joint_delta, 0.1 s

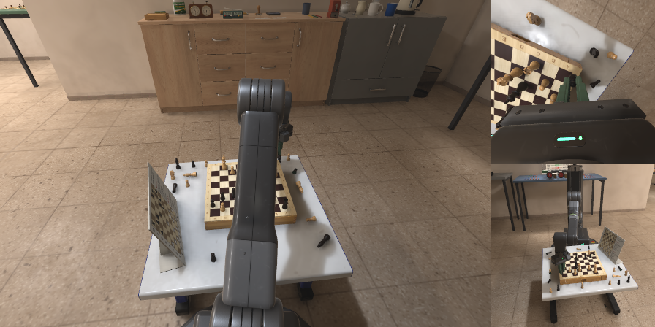R joints 5 59 45 0 75 140, 736 -123 498, 1 0 -100, 58 -81 1, 11. Torso joints 20. Base. Camera -81 0 1075, 79 1 -61, 1 -100 0

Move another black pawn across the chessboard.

R503435592499478532496 B500500500
